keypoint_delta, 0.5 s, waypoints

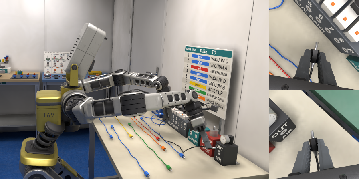R 326 421 1060, 41 87 -27, -29 -15 -94, 15. L 211 422 1435, 30 92 24, 78 -9 -62, 15. Base. Camera 521, 1 19 98, 100 -6 0

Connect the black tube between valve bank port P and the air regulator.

R495503502505498525529496532 L505502491508499461531500469 B500500500
